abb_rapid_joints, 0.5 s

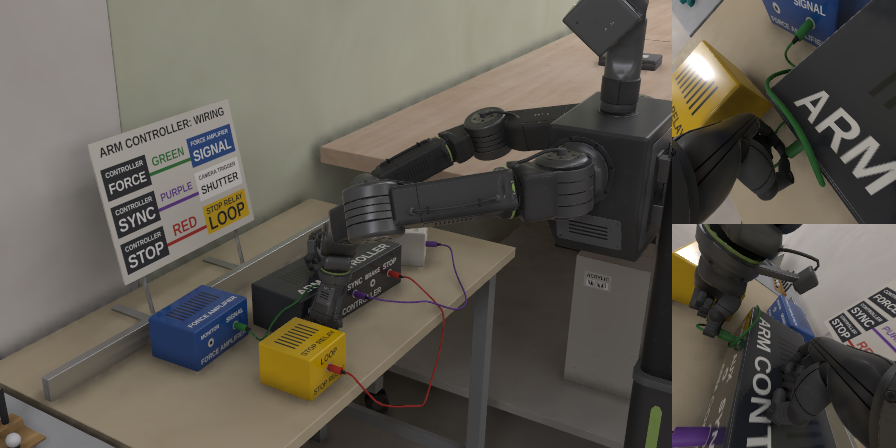R joints 79 3 -108 56 98 -25 -10, 602 118 918, 7 11 -99, 51 85 13, 14, tips 14 21 89, 14 58 92, 5 37 63, -8 33 55, -18 33 50. L joints 84 40 -118 88 78 -61 141, 520 211 856, 2 -50 -86, -8 -86 50, 0, tips 12 -32 90, 16 -44 92, 6 -37 53, -8 -36 47, -18 -35 43. Torso joints 790. Base. Camera -337 1501 1736, 50 -77 -39, -84 -54 -1
T_ROB_R: MoveAbsJ [79.1,2.5,-107.6,55.6,98.3,-24.7,-9.8], vmax, fine, tool0;
T_ROB_R: g_MoveTo 13.6;
T_ROB_R: Set_thumb [14.2,21.0,89.3];
T_ROB_R: Set_index [14.2,58.0,91.5];
T_ROB_R: Set_middle [5.1,36.5,62.5];
T_ROB_R: Set_ring [-8.1,33.2,55.3];
T_ROB_R: Set_little [-18.2,33.0,49.7];
T_ROB_L: MoveAbsJ [84.1,40.2,-118.0,88.4,77.7,-61.3,141.2], vmax, fine, tool0;
T_ROB_L: g_MoveTo 0.0;
T_ROB_L: Set_thumb [12.2,-31.9,89.6];
T_ROB_L: Set_index [15.7,-44.3,91.9];
T_ROB_L: Set_middle [5.8,-37.5,52.9];
T_ROB_L: Set_ring [-8.1,-35.7,47.4];
T_ROB_L: Set_little [-18.3,-35.3,42.5];
Set_torso [790.3];
Set_base [0.0,0.0,0.0];

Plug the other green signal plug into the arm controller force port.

T_ROB_R: MoveAbsJ [77.7,2.2,-107.2,54.4,98.7,-24.0,-11.3], vmax, fine, tool0;
T_ROB_R: g_MoveTo 18.1;
T_ROB_R: Set_thumb [16.4,16.1,93.7];
T_ROB_R: Set_index [14.2,58.7,91.8];
T_ROB_R: Set_middle [5.1,37.0,62.9];
T_ROB_R: Set_little [-17.3,32.4,50.0];
T_ROB_L: MoveAbsJ [84.2,39.9,-117.8,87.7,78.2,-61.4,140.3], vmax, fine, tool0;
T_ROB_L: g_MoveTo 13.9;
T_ROB_L: Set_thumb [14.3,-19.4,90.4];
T_ROB_L: Set_index [13.7,-59.4,91.2];
T_ROB_L: Set_middle [5.8,-36.5,58.9];
T_ROB_L: Set_ring [-8.1,-34.0,52.5];
T_ROB_L: Set_little [-17.2,-32.7,49.9];
Set_base [-0.2,0.0,0.0];
